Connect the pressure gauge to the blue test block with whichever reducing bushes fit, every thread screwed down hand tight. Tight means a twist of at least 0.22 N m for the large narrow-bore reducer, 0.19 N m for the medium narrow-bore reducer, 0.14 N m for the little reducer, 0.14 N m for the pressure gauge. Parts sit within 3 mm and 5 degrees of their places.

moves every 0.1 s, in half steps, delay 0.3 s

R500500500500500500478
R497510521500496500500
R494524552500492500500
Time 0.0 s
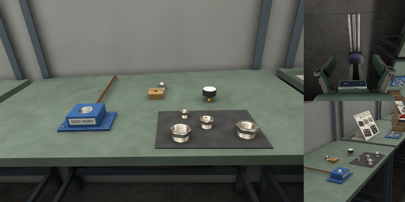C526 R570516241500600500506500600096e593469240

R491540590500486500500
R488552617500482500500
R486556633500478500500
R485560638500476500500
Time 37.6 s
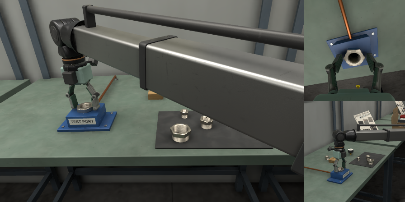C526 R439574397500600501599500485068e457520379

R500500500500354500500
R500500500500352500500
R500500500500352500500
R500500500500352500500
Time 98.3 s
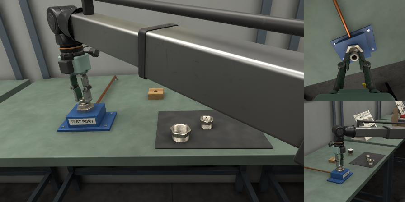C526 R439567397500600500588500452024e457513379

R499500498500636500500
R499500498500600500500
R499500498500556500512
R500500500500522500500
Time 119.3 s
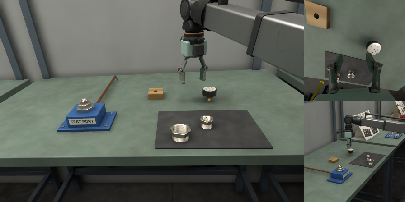C526 R533566422499600500595501530064e539513397

R521508505502476499500
hold
hold
hold
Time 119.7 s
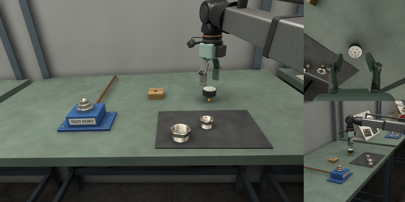C526 R547570425500600500575500566064e553516401

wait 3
R498522501
R498544501
R498560501
R500556500
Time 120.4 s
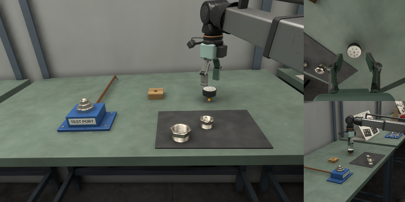C526 R547570425500600500574500567064e553517401

R500536500
hold
hold
R500500500500500500460
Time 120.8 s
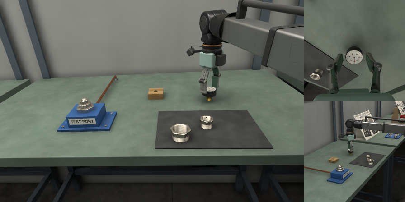C526 R547578425500600500574500567064e553524401

R500500500500500500460
R500500500500500500460
R500500500500500500460
R500500500500500500490
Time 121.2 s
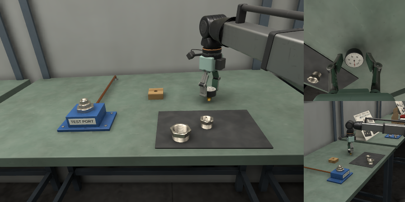C526 R547581425500600500574500567064e553526401

R500500500500500500490
R500500500500500500490
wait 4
R500466500
R496430498500498500500
R482398495500486500500
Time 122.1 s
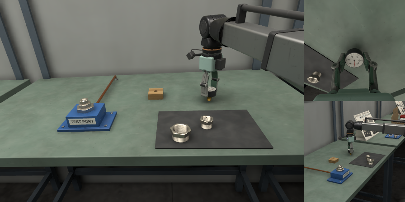C526 R547581425500600500574500567048e553526401

R461392488500470500500
R426416480500444500500
R395446470500420500500
R373474466500402500500
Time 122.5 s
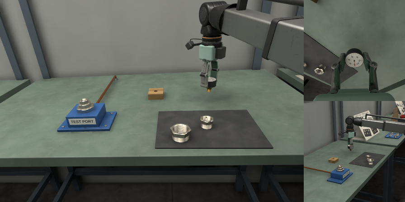C526 R545569425500600500571500570048e552517401

R366486463497396499500
R363490462498396501500
R363492462498396501500
R363492462500396500500
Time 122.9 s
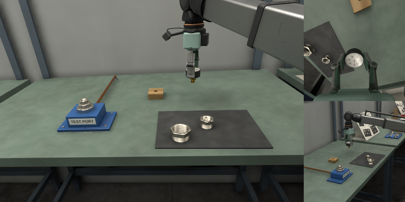C526 R527559420500600501531499595048e539507397

R366492463500396500500
R366492463500396500500
R366492463498396501500
R365492461498396501500
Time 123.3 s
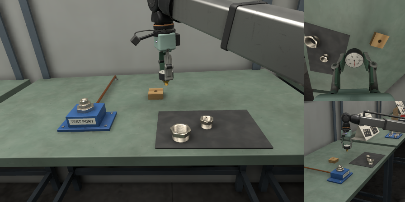C526 R503558414501600500468500595048e517506393

R365492461498396501500
R365492461499396503500
R366492463499396503500
R366492463501396502500
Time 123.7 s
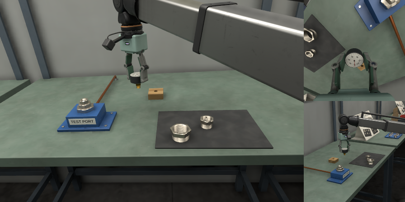C526 R480556407501600500418501558048e496504388

R367492465500396500500
R378492467500406500500
R396492472498420501500
R434496482498448501500
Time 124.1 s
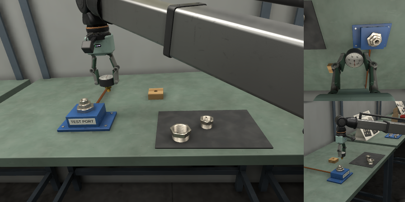C526 R456555401500600500400500498048e475503383

R470498491
hold
hold
hold
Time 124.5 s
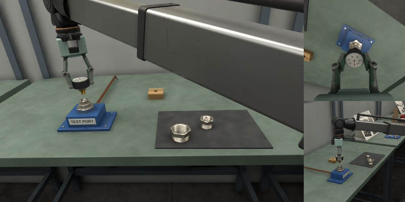C526 R439554397501600500410500456048e457502380

hold
R500498500
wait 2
R500514500
R500530500
R500536500
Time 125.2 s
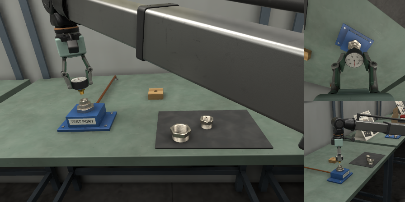C526 R439554397500600499411500455048e456502380

R500528500
hold
R500504500
hold
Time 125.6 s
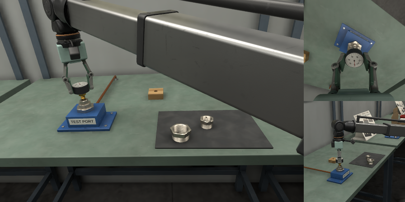C526 R439559397500600499411500455048e456505380

R500500500
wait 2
R500504500
R500508500
R500508500
R498504501501508502500
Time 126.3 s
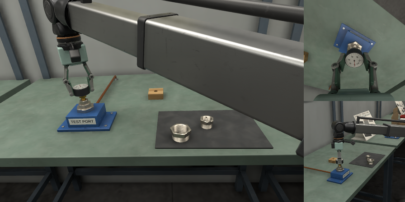C526 R439560397500600499411500455048e456507379

R498504501500548500500
R498504501500594500500
R498504501500630500500
R498504501500642500500
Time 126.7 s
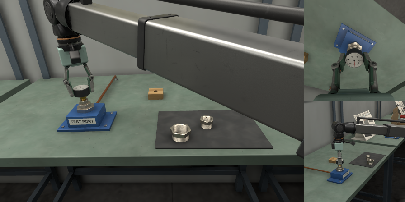C526 R439560397500600500410500457048e456508379

R498504501500646500500
R498504501500646500500
R500504500500646500500
R500504500500646500500
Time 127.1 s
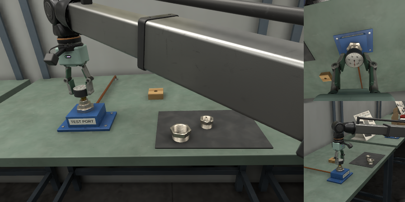C526 R439560397500600499404500529048e456508380

R500504500500648500500
R500504500500648500500
R500504500500646500500
R500504500500646500500
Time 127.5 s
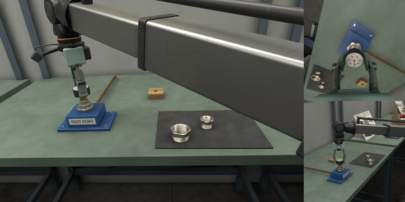C526 R439560397499600500461500592048e457508379

R500504500500646500500
R500504500500646500500
R502502499500646500500
R502502499500648500500
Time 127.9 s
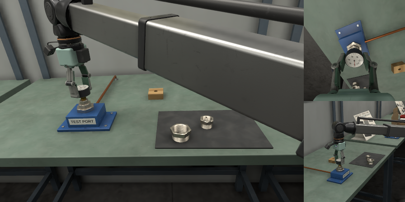C526 R439561397499600500546500589048e457508379

R501502497500648500500
R499502498500646500500
R499502498498644501500
R499502498498644501500
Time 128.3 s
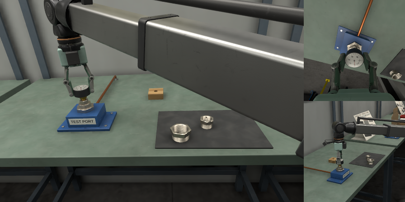C526 R439561397500600501598500520048e457508379

R499502498498646501500
R499502498500646500500
R499502498500646500500
R499502498500644500500
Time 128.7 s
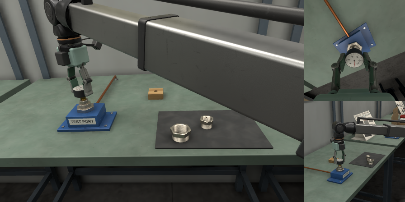C526 R439561397500600501578500438048e457508379

R497502499500644500500
R497502499500638500500
R497502499501602502500
R497502499501558502510
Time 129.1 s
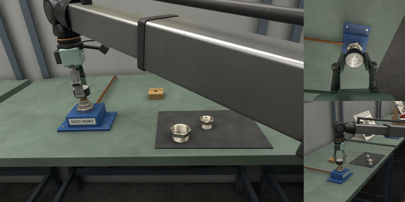C526 R439561397501600500502500400048e456508379

hold
R497502499500506500500
hold
R501500502500492500500
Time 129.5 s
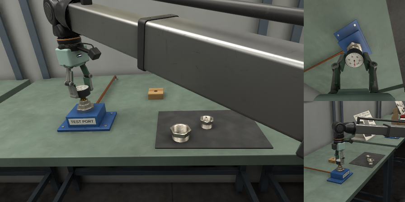C526 R439561397501600500448500414048e456508379

R501500502500450500500
R501500502500404500500
R500500500500368500500
R500500500500356500500
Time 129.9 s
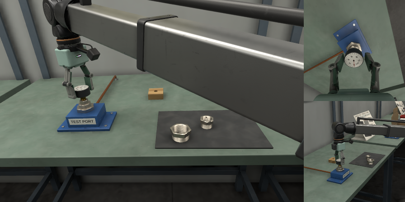C526 R439561397501600500450500414058e456508379

R500500500500354500500
R500500500500354500500
R500500500500354500500
R500500500500352500500
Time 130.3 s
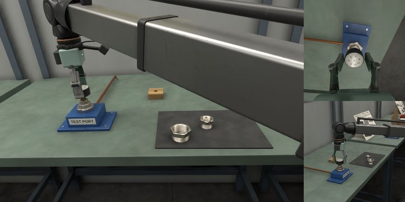C526 R439561397500600501523500403058e456508379

R500500500499352498500
R500498500499352498500
R500500500500352500500
R500500500500352500500
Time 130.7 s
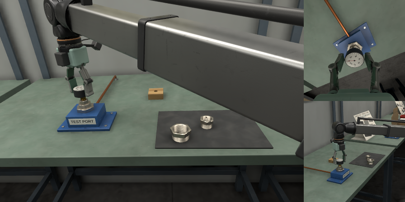C526 R439561397500600501590501457058e457508379

R500500500500354500500
R500500500500354500500
R500500500500354500500
R500500500500352500500
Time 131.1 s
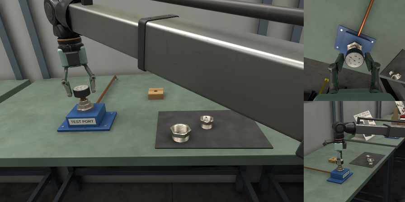C526 R439561397500600500590500543058e457508379

R500500500500352500500
R500500500500352500500
R500500500500354500500
R500500500500354500500
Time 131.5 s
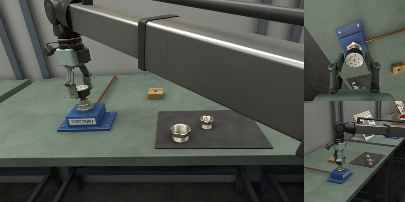C526 R439561397499600500524500597058e457508379

R500500500500352500500
R500498500500352500500
R500498500500352500500
R500500500500354500500
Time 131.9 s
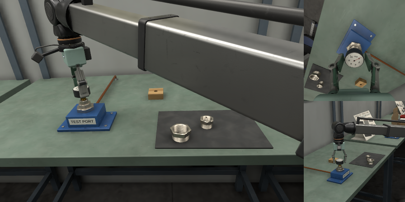C526 R439561397500600499440500580058e457508380

R500500500500358500500
R500500500500370500460
R500500500500410500460
R500500500500454500460
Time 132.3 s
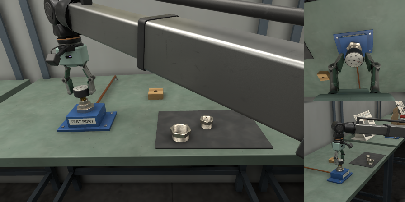C526 R439561397500600499400500503058e456508380

R500500500500486500490
R500500500500498500490
R500500500500500500490
hold
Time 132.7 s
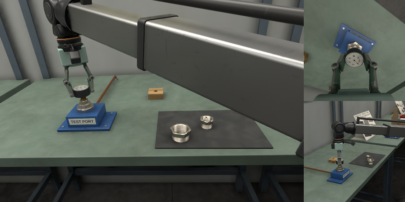C526 R439561397501600500411500455048e456508379

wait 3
R500500500500550500500
R500500500500598500500
R500500500501634502500
R500500500500642500500
R500500500500644500500
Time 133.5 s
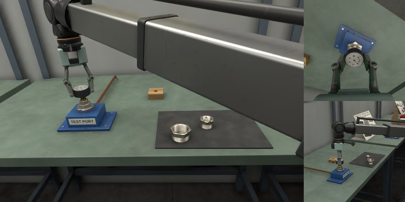C526 R439561397501600499405500468048e456508379

R500500500500646500500
R500500500500646500500
R500500500500646500500
R500500500500644500500
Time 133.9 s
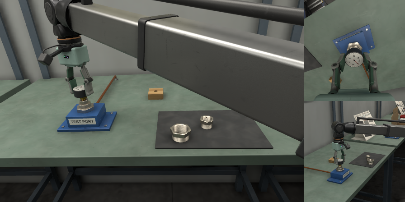C526 R439561397500600499413500550048e457508380

R500500500500644500500
R500500500500644500500
R500500500500646500500
R500500500500646500500
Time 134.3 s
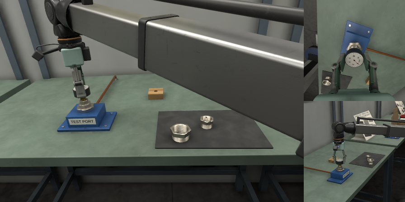C526 R439561397499600500483500599048e457508379

R499500498500646500500
R499500498500644500500
R499500498500644500500
R500500500500646500500
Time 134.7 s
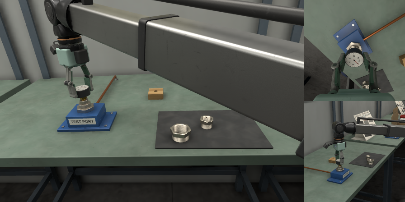C526 R439561397499600500565500576048e457508379

R500500500500646500500
R500500500500646500500
R500500500500644500500
R499500498500644500500
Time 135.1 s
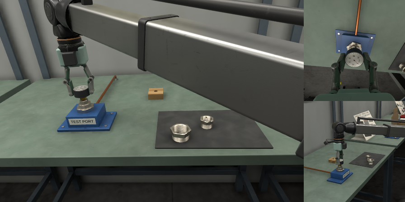C526 R439561397500600501600500499048e457508379

R499500498500646500500
R499500498500646500500
R500500500500646500500
R500500500500644500500
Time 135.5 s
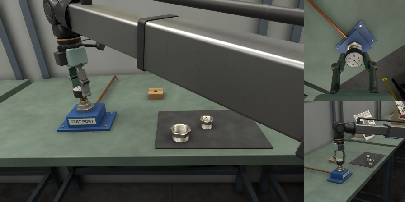C526 R439561397500600501563500422048e456508379

R500500500500638500500
R500500500500600500500
R500500500500558500510
hold
